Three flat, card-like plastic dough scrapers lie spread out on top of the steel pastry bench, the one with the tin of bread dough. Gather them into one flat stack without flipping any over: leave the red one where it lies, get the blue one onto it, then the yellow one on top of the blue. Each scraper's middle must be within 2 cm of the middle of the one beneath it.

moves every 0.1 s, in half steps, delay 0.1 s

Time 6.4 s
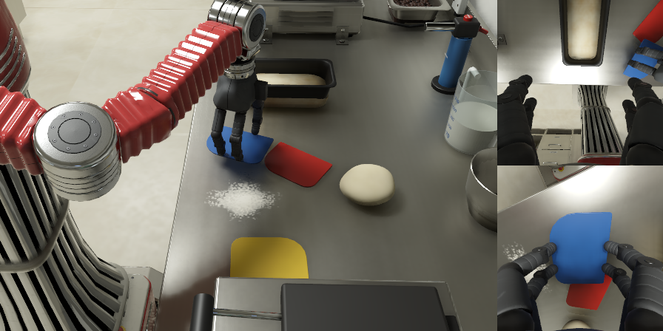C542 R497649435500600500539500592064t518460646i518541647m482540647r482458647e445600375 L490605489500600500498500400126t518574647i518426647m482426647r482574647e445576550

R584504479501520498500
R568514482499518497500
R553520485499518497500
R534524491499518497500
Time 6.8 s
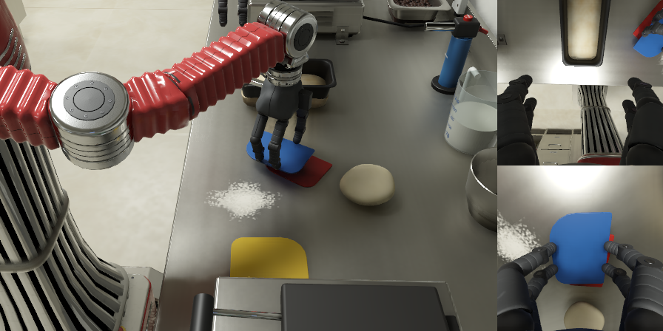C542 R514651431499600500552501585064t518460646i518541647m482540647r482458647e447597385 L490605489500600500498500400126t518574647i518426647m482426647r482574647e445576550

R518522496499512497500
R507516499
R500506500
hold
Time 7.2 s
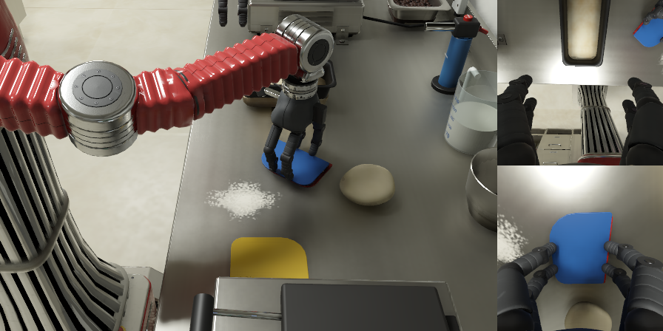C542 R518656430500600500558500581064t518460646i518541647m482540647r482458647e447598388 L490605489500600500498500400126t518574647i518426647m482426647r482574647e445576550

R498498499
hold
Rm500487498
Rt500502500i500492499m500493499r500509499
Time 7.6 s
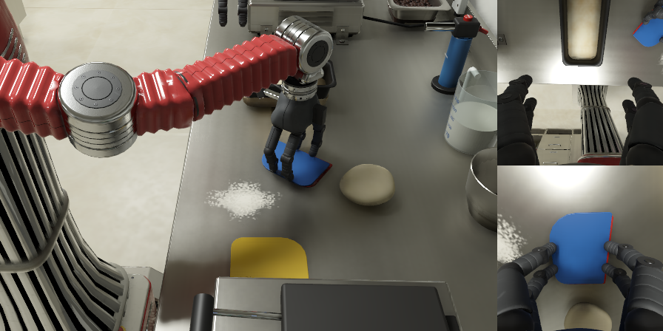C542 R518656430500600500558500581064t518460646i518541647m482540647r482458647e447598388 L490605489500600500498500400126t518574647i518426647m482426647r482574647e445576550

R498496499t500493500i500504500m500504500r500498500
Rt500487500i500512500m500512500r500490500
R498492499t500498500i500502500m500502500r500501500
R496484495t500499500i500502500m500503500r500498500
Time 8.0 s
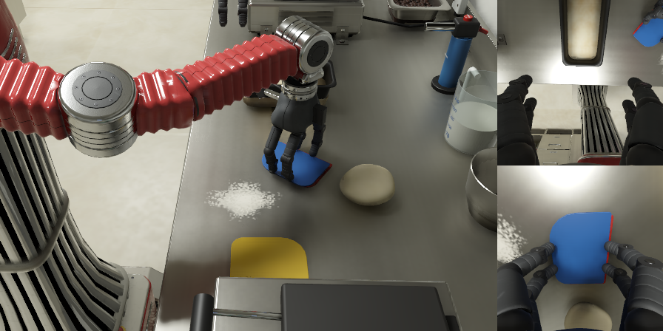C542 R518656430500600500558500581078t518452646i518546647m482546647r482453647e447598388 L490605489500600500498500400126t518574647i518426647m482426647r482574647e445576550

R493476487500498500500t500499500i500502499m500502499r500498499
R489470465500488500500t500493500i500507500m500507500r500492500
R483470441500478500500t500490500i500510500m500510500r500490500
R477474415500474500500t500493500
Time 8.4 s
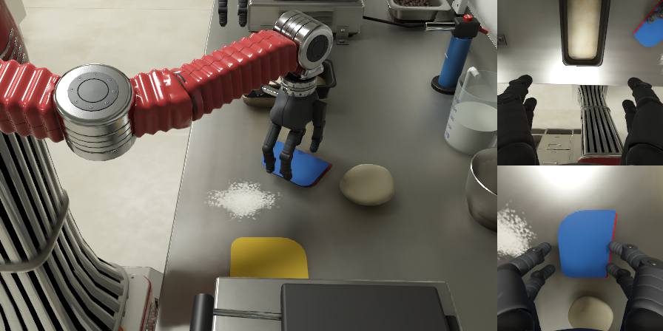C542 R517651424500600500553500585084t518450647i518550646m482550647r482450647e447597379 L490605489500600500498500400126t518574647i518426647m482426647r482574647e445576550

R474482403502472501500
R472488399502474501500
R472494399499474502500
R473500397499472502500
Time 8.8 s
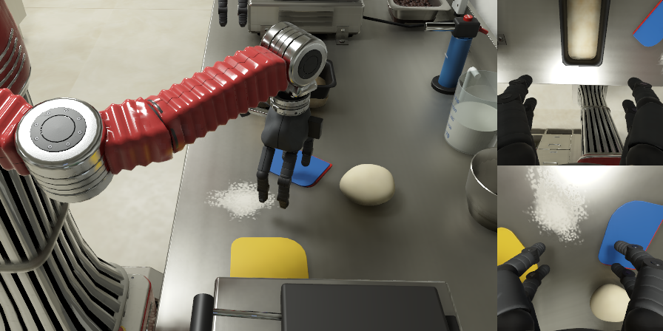C542 R511648403501600500535500594095t518444647i518555647m482555647r482445647e440597358 L490605489500600500498500400126t518574647i518426647m482426647r482574647e445576550

R473502400500474500500
R473506405500474500500
R475510414499474502500
R482514436499474502500
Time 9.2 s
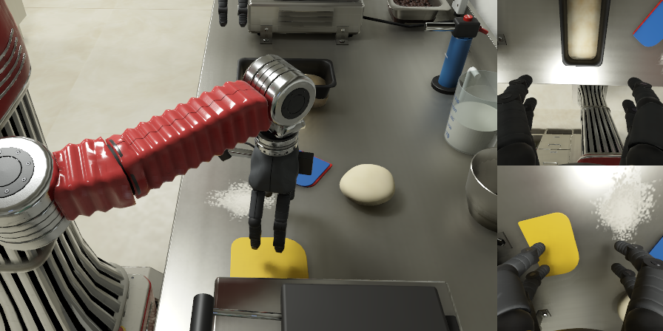C542 R505649381500600500514500599095t518444647i518555647m482555647r482445647e431598343 L490605489500600500498500400126t518574647i518426647m482426647r482574647e445576550

R489514460500476500500
R494510481500484500500
hold
hold
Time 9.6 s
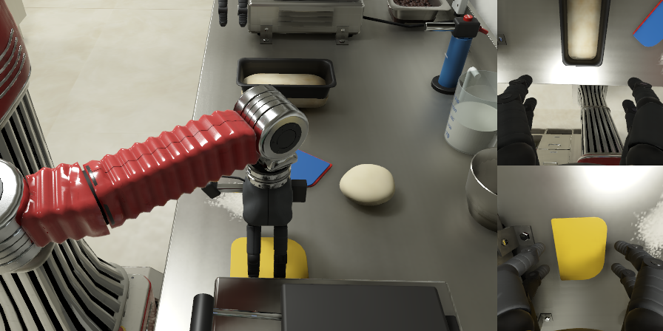C542 R503652374500600500500500600095t518444647i518555647m482555647r482445647e429598340 L490605489500600500498500400126t518574647i518426647m482426647r482574647e445576550

hold
R500506500
R504522502
R505530503500498500500
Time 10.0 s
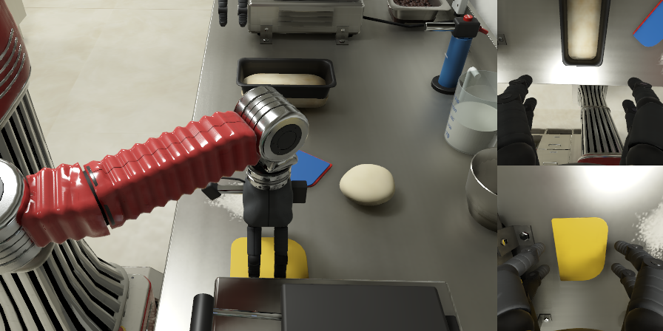C542 R504654374500600500500500600095t518444647i518555647m482555647r482445647e429599341 L490605489500600500498500400126t518574647i518426647m482426647r482574647e445576550

R504526502
R498520499
R496520498
R496516498t500503500i500497500m500497500r500504500
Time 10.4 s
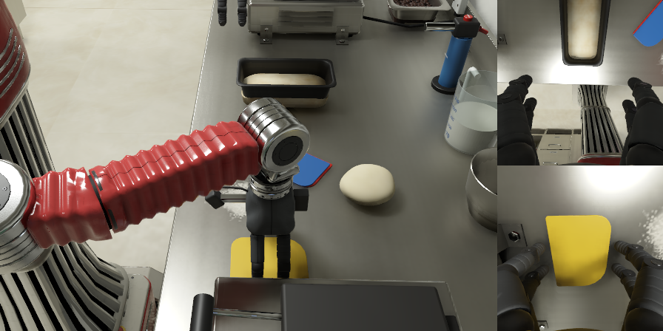C542 R505657374501600500499500600095t518444647i518555646m482556647r482444646e429600341 L489605489500600500498500400126t518574647i518426647m482426647r482574647e445576550

hold
R494514499t500505500i500495500r500505500
R494512499t500505500i500494501m500494500r500507501
R492512498i500493501r500507501
Ri500493501m500494501r500508501
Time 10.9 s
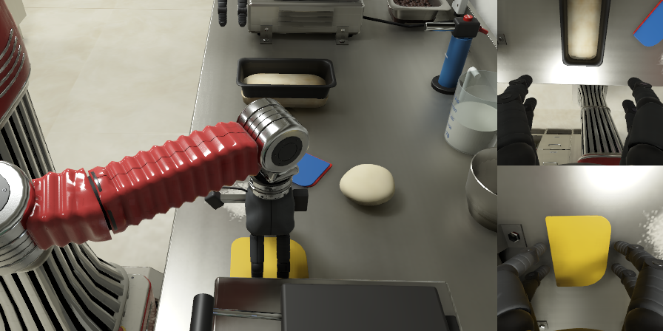C542 R505657374501600500499500600091t518447646i518555646m482554646r482445646e429600341 L490605489500600500498500400126t518574647i518426647m482426647r482574647e445576550

R492512498t500506501m500494501
Rt500508501m500494501
Rt500507500i500494500
Rt500502500i500494500r500506500
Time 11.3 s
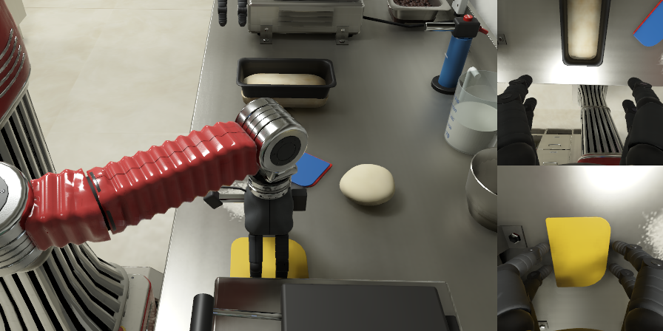C542 R504657374501600500499500600085t518451647i518552646m482551646r482449646e429600341 L490605489500600500498500400126t518574647i518426647m482426647r482574647e445576550

Rt500501500i500494500m500495500r500506500
Rt500501500i500494500
Ri500495501m500494500r500505501
Rt500502500
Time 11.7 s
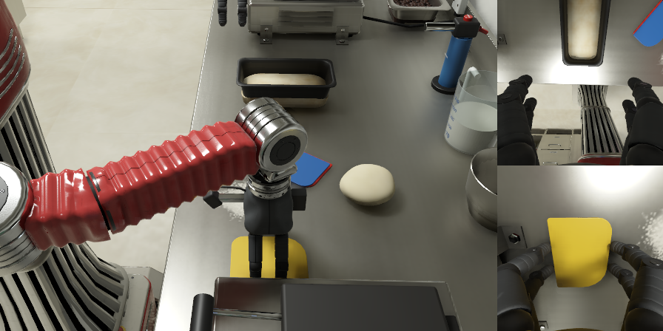C542 R504657375501600500499500600079t518453647i518548646m482550646r482452646e429600341 L490605489500600500498500400126t518574647i518426647m482426647r482574647e445576550

Rt500503500m500494501
Rt500498500
Rt500503500i500491500m500492500r500509500
Rt500504500i500489500m500490500r500511500
Rt500506500i500489500m500490500
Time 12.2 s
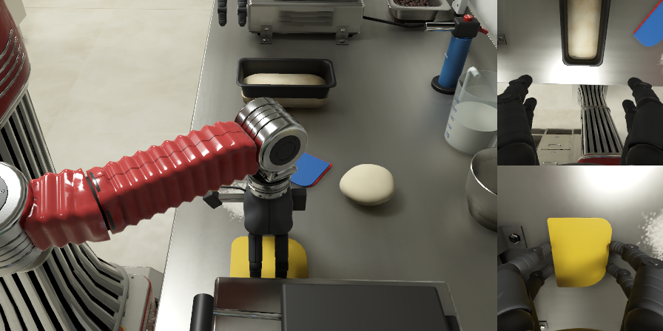C542 R504657374501600500499500600077t518454647i518547646m482546646r482453646e429601341 L490605489500600500498500400126t518574647i518426647m482426647r482574647e445576550

Rt500506500i500489500m500490500r500511500
Rt500506500m500490500r500510500
Rt500507500i500490500r500510500
Rt500507500i500489500m500490500r500510500
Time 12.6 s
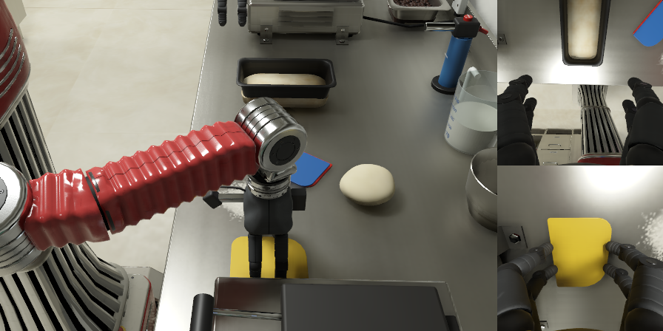C542 R504657374501600501499499600070t518457647i518543646m482542646r482458646e429600341 L489605489500600500498500400126t518574647i518426647m482426647r482574647e445576550

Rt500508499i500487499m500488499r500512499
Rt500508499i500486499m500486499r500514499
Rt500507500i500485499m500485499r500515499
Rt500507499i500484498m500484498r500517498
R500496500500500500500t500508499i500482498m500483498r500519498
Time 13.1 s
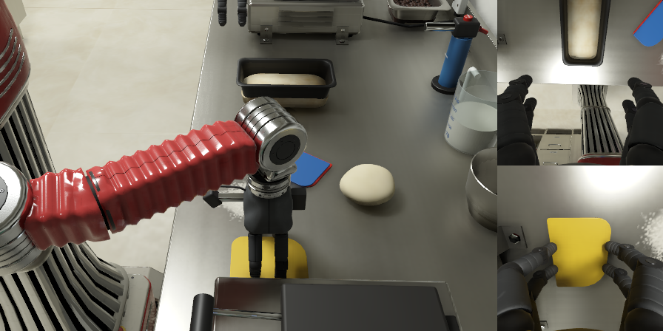C542 R504657375501600500499500600065t518461646i518542646m482541646r482458646e429600341 L489605489500600500498500400126t518574647i518426647m482426647r482574647e445576550

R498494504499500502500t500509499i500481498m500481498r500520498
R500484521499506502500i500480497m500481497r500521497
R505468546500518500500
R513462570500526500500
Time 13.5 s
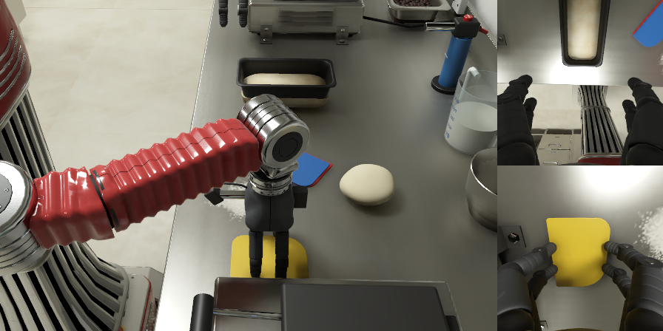C542 R504655378500600500503500600064t518460646i518540646m482540647r482457647e431599344 L490605489500600500498500400126t518574647i518426647m482426647r482574647e445576550

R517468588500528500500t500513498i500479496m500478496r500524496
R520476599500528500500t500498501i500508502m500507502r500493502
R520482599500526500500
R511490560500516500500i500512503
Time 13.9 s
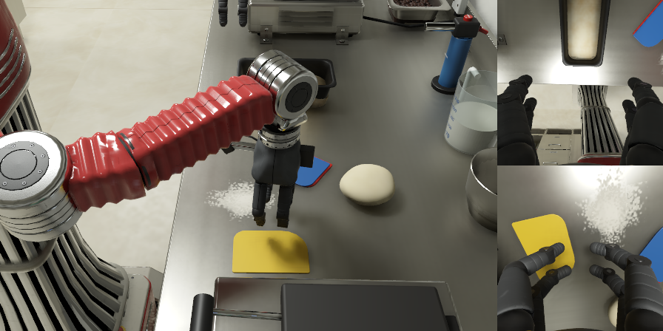C542 R509649397500600500524500597039t518470646i518525645m482525645r482475645e440598358 L490605489500600500498500400126t518574647i518426647m482426647r482574647e445576550

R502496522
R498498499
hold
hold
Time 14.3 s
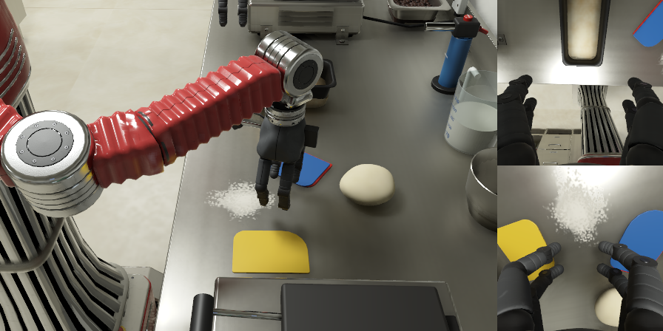C542 R510648402500600500529500596051t518466647i518533646m482533646r482466646e441598360 L490605488500600500498500400126t518574647i518426647m482426647r482574647e445576550

R495498484500492500500t500499500i500501500m500501500
R491500461500486500500t500496500i500505500m500505500r500496500
R486504441501482498500t500492500i500508500m500508500r500492500
R484508431501482498500t500490500i500511500m500511500r500489500
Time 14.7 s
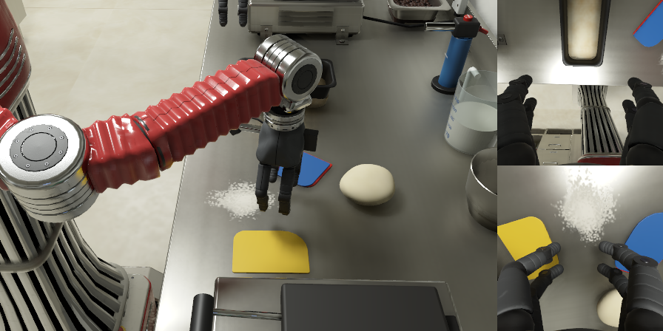C542 R509649397500600500522500598055t518464647i518536646m482535646r482465646e438598354 L490605489500600500498500400126t518574647i518426647m482426647r482574647e445576550

R483510430500482500500t500489500i500511500m500512500r500488500
R484508431499482502500t500489500i500512500m500512500r500488500
R487506443500482500500t500488500i500512500m500512500r500488500
R489502460500484500500
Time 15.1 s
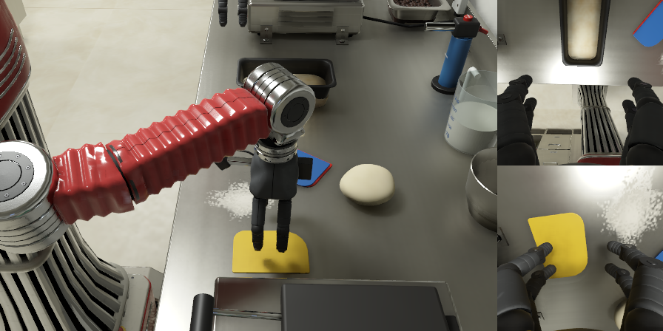C542 R506651382500600500508500600082t518451647i518549647m482549647r482451647e432599345 L490605489500600500498500400126t518574647i518426647m482426647r482574647e445576550

R493500478498490499500
hold
hold
hold
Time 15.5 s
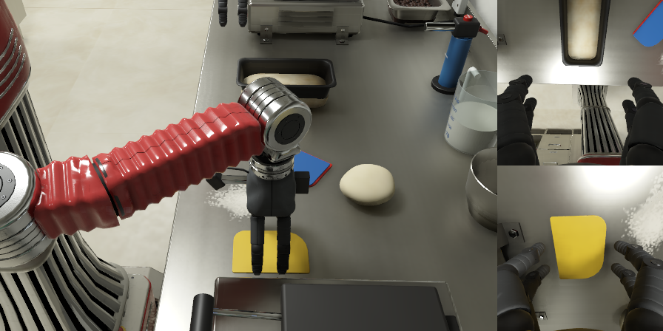C542 R505652378500600500502500600095t518444647i518555647m482555647r482445647e431599343 L490605489500600500498500400126t518574647i518426647m482426647r482574647e445576550

R498500499
R500516500
R503532499500498500500
R503532499
R500524500
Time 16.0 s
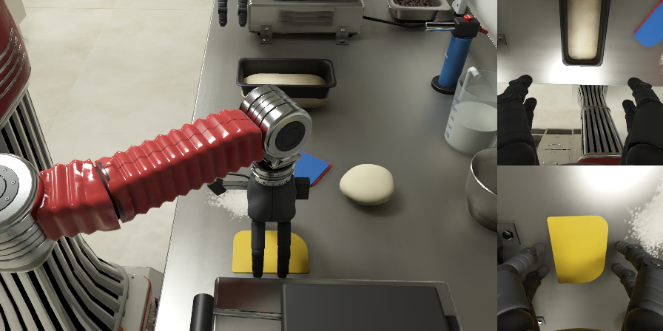C542 R506657378500600500501500600095t518444647i518555647m482555647r482445647e431601344 L490605489500600500498500400126t518574647i518426647m482426647r482574647e445576550

R497520501
R498516499499500502500t500503500i500498500m500498500r500503500
R496514498t500506500i500493501m500494501r500507501
Rt500511500i500485501m500486501r500515501
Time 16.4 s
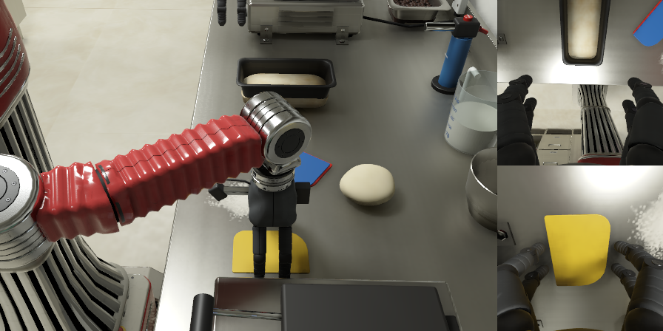C542 R506657378501600500501499600095t518444646i518555646m482555646r482444646e431601344 L489605489500600500498500400126t518574647i518426647m482426647r482574647e445576550

R494512499t500516500i500478500m500478500r500523501
Rt500514500i500478500m500478500r500523500
Rt500510499i500483499m500484499
R495514497t500508499m500489499r500512499
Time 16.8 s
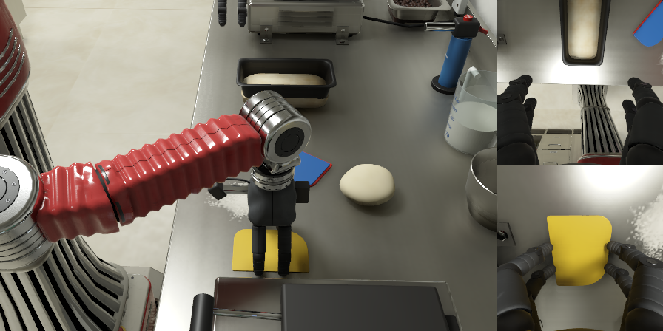C542 R505657378501600501501499600068t518458646i518542646m482541647r482458646e431601344 L489605489500600500498500400126t518574647i518426647m482426647r482574647e445576550

R493514496t500507500i500487499m500488499r500513499
Rt500506500i500485499m500487499r500515499
Rt500506500m500486499
R493512496
Rm500486498
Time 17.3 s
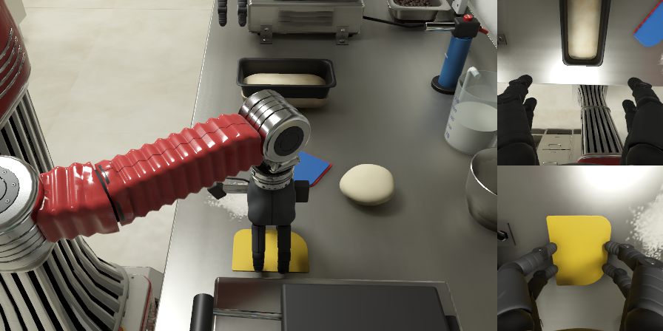C542 R505657379501600500501500600064t518461646i518541646m482541647r482458647e431601343 L490605489500600500498500400126t518574647i518426647m482426647r482574647e445576550

hold
Ri500485498
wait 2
R497494501
R497490505499502502500
R504476527500510500500
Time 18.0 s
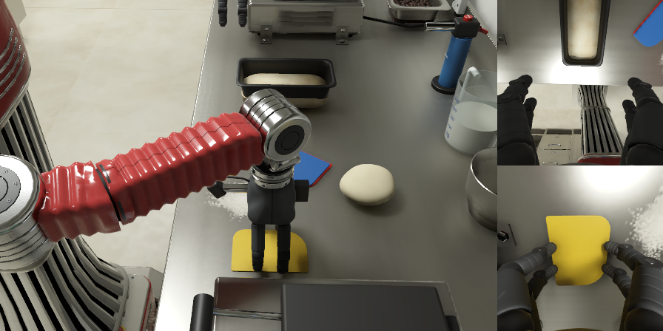C542 R505656379500600500501500600064t518460647i518541646m482540647r482457647e431600344 L490605489500600500498500400126t518574647i518426647m482426647r482574647e445576550

R509464552500522500500
R514462575500528500500
R519472589500526500500
R520478599500526500500
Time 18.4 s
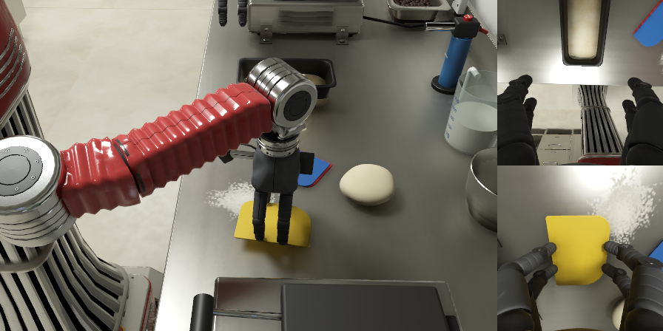C542 R509650394500600500519500598064t518460647i518541646m482540647r482457647e437598354 L490605489500600500498500400126t518574647i518426647m482426647r482574647e445576550

R521484602500528500500
R520494599500526500500
R519500596501526498500
R519506589499528497500
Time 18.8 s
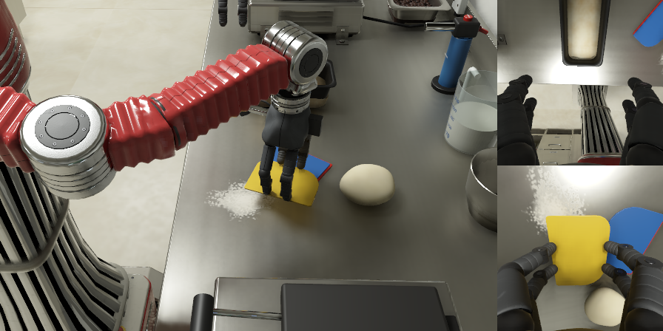C542 R514649416500600500539500592064t518460647i518541646m482540647r482457647e445597372 L490605489500600500498500400126t518574647i518426647m482426647r482574647e445576550

R515512578499528497500
R509520559501526498500
R507524542501524498500
R504520522500516500500
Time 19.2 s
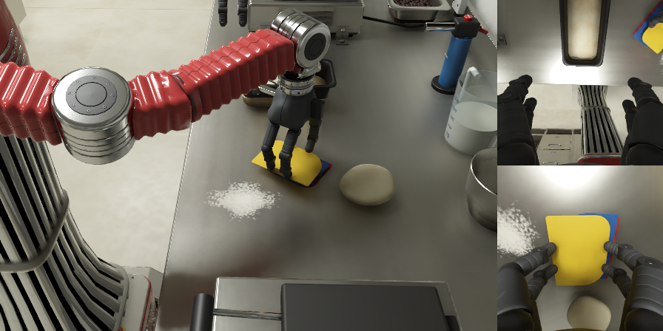C542 R517653429500600500557500582064t518460647i518541646m482540647r482457647e447598385 L490605489500600500498500400126t518574647i518426647m482426647r482574647e445576550

R502514510
hold
R498500499
hold
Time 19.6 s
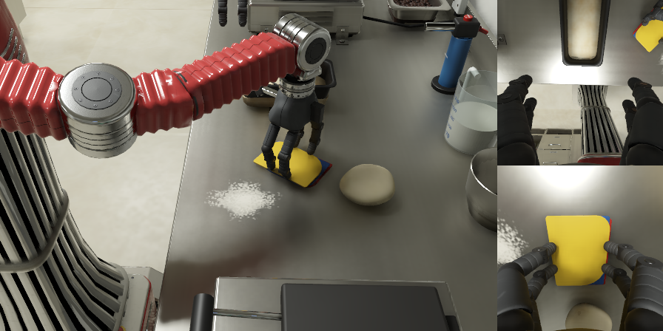C542 R517655431500600500559500581064t518460647i518540646m482540646r482457647e447598388 L490605489500600500498500400126t518574647i518426647m482426647r482574647e445576550

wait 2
R498498499t500506499i500488499m500489499r500514498
R498496499t500498500i500498500m500499500r500505500
Rt500490500i500509500m500509500r500494500
R498494499t500498500i500502500m500502500r500501500
R498486499t500496500i500506500m500506500r500497500
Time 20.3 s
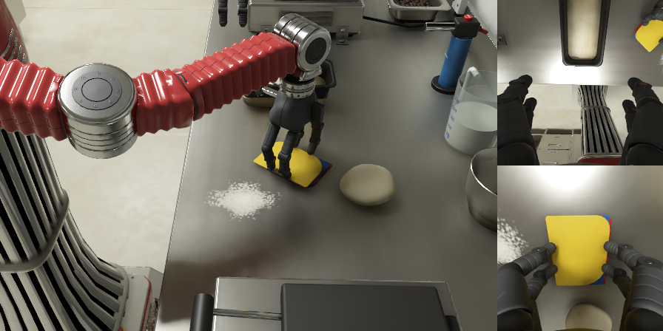C542 R517655430500600500559500581072t518455647i518543647m482543647r482456647e447598387 L490605489500600500498500400126t518574647i518426647m482426647r482574647e445576550

R498474499t500496500i500505500m500506500r500495500
R496458495t500492500i500508500m500509500r500491500
R492444489t500490500i500510500m500510500r500490500
R489430478
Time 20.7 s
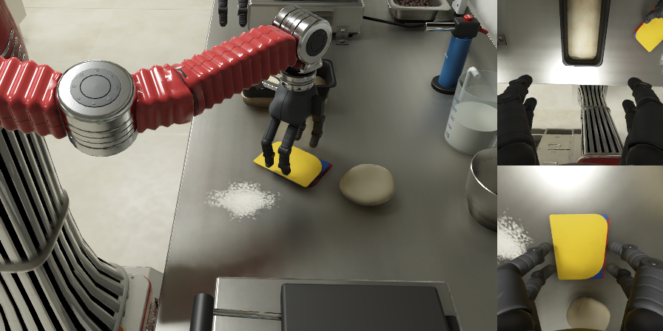C542 R517649430500600500559500581084t518450647i518550647m482550647r482450647e448595385 L490605489500600500498500400126t518574647i518426647m482426647r482574647e445576550

R484422467
R478426452
R475432444
R474440439
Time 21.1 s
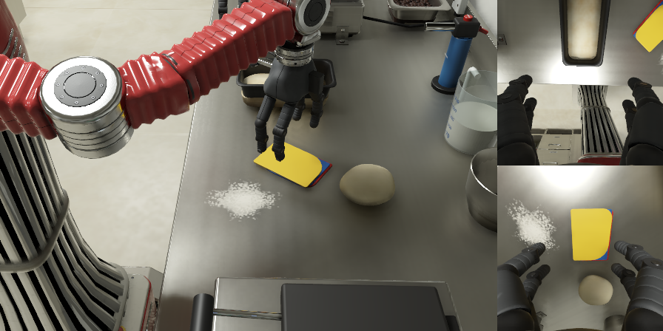C542 R513633421501600500559500581095t518444647i518556647m482555647r482445647e446589374 L490605489500600500498500400126t518574647i518426647m482426647r482574647e445576550

R474446439
R477460449
R482470461
R491482479e492488480
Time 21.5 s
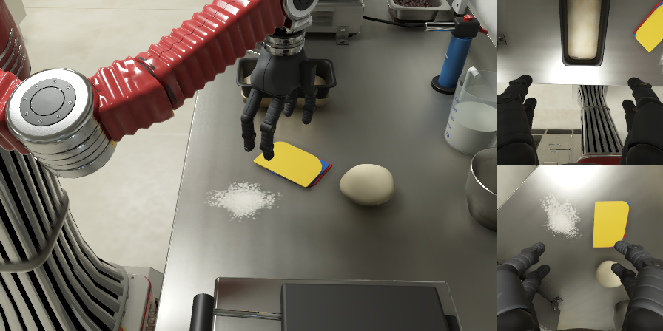C542 R508623409500600500559500581095t518444647i518556647m482555647r482445647e443587363 L490605489500600500498500400126t518574647i518426647m482426647r482574647e445576550

hold
R498496499
hold
hold
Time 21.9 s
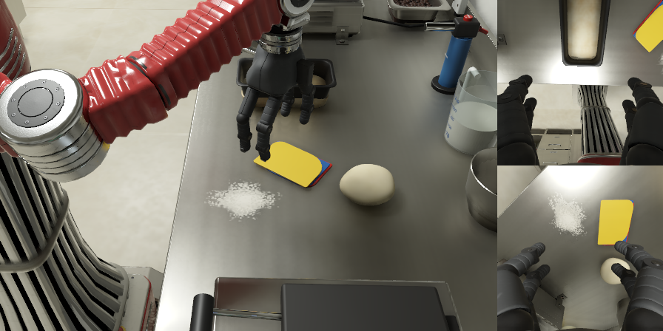C542 R508622407500600500559500581095t518444647i518556647m482555647r482445647e443585362 L490605489500600500498500400126t518574647i518426647m482426647r482574647e445576550

hold
hold
hold
hold
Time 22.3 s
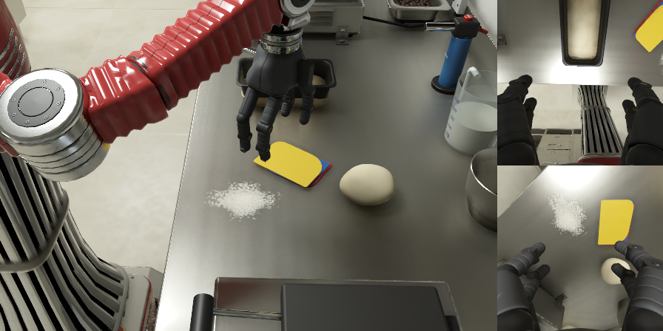C542 R508622407500600500559500581095t518444647i518556647m482555647r482445647e443585362 L490605489500600500498500400126t518574647i518426647m482426647r482574647e445576550

hold
hold
hold
hold
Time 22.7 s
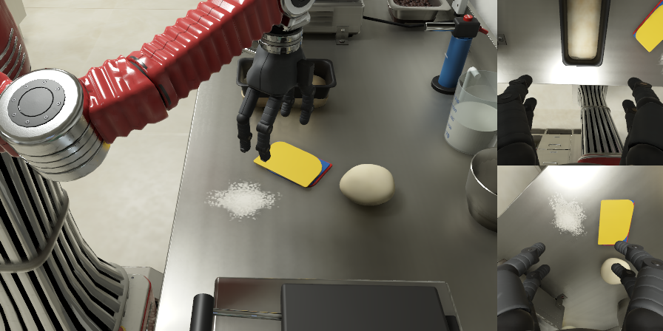C542 R508622407500600500559500581095t518444647i518556647m482555647r482445647e443585362 L490605489500600500498500400126t518574647i518426647m482426647r482574647e445576550

done
